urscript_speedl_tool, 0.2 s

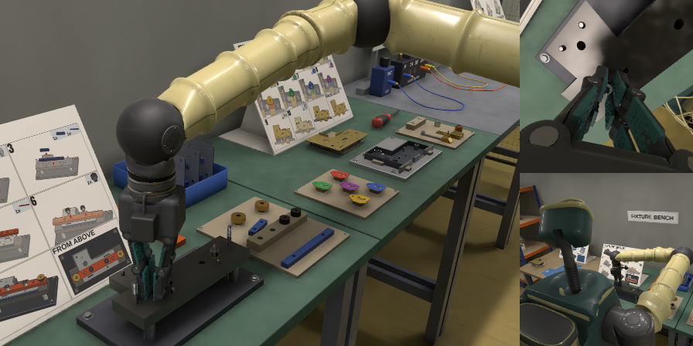R -126 504 698, 0 100 -1, 99 0 -13, 9. Camera 594, 2 42 91, 100 -5 0

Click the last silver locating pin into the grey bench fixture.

speedl(in_tool([0.000, 0.000, 0.000, 0.00, 0.03, -0.03]), a=5)
rq_move(199)
